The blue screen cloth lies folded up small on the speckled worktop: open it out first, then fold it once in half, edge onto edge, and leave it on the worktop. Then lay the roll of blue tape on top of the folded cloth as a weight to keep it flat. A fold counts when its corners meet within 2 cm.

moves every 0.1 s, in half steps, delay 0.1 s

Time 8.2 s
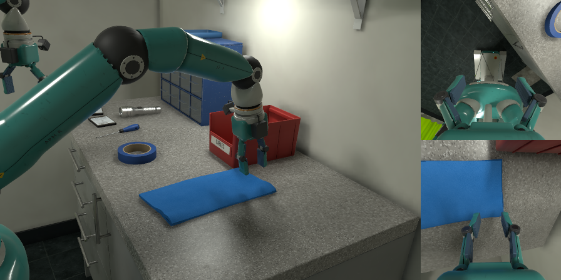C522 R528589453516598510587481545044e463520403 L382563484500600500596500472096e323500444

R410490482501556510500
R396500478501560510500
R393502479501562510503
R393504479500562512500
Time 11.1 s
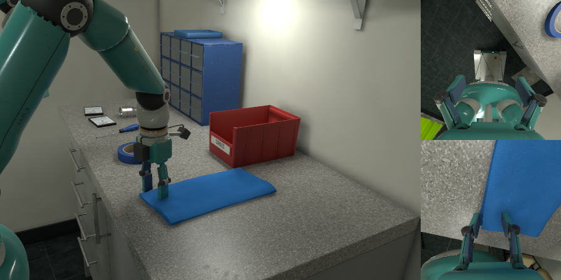C522 R471606442501600500576499435031e445502391 L382563484500600500596500472096e323500444

R511496490502500501490
R511498490500500500490
R511498490500500500490
R511498490500500500490
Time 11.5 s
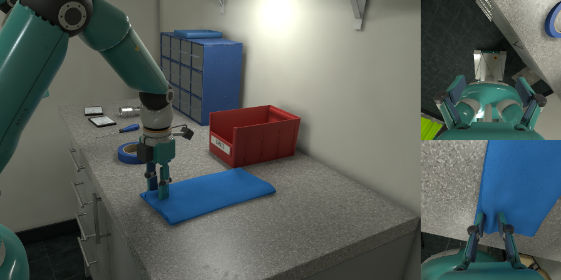C522 R474605440500600500576500435027e445502390 L382563484500600500596500472096e323500444

R510498492500500500490
R507500493500500500490
R503500495500500500491
R501498498500500500491
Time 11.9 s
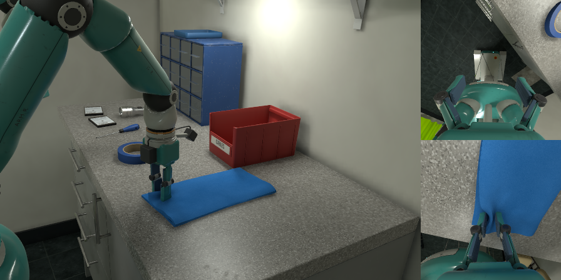C522 R475605438500600500576500435017e446503390 L382563484500600500596500472096e323500444

R501498498500500500492
R501496498
R502484497
R505468496
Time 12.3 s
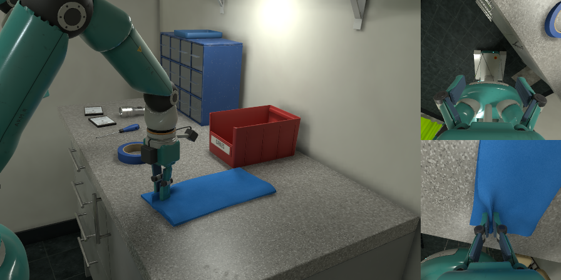C522 R476605438500600500576500435007e445502389 L382563484500600500596500472096e323500444

R506460494
R506464494
R503478495
hold
